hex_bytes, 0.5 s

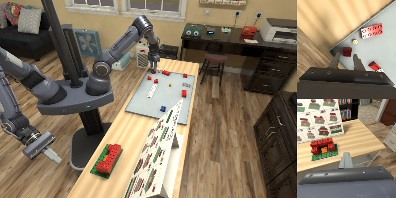R -371 637 340, 74 53 -41, -49 0 -87, 0. L 42 707 1197, 0 100 0, 52 0 -85, 43. Base. Camera 765, 0 66 75, 100 0 0

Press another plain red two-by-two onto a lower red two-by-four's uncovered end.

800800800800800800FC98188218FB8008008009CF800800800
